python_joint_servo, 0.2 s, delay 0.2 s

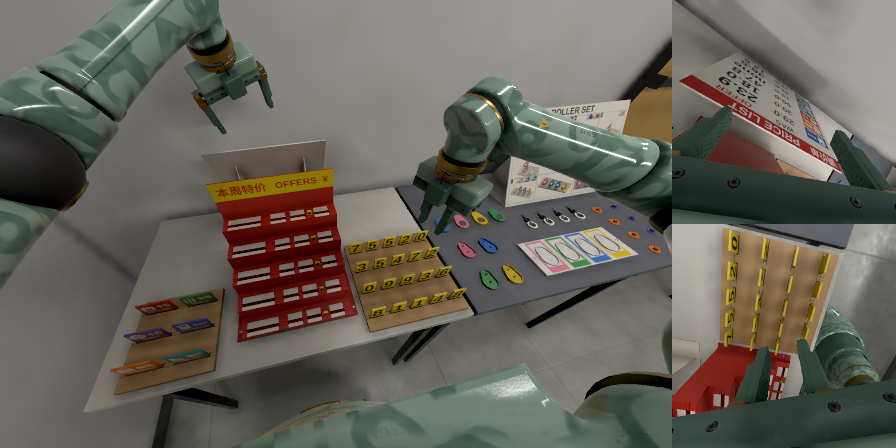R joints 80 62 -68 123 -135 128 79, 380 -276 258, 0 0 -100, -91 -42 0, 30. L joints 98 4 -62 46 97 -111 -83, 664 67 391, 41 -9 -91, 35 -90 25, 110. Torso joints 419. Base. Camera 118 -18 592, 66 -15 -74, -22 -98 0
right.servo_j([1.399, 1.079, -1.184, 2.144, -2.364, 2.228, 1.384])
right.gripper.move(0.030)
left.servo_j([1.713, 0.067, -1.079, 0.807, 1.696, -1.932, -1.447])
left.gripper.move(0.110)
torso.move(0.419)
base.move(0.000, 0.000, 0.000)

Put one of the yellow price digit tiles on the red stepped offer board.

right.servo_j([1.305, 1.071, -1.117, 2.144, -2.420, 2.245, 1.793])
left.servo_j([1.682, 0.052, -1.082, 0.807, 1.616, -1.854, -1.741])
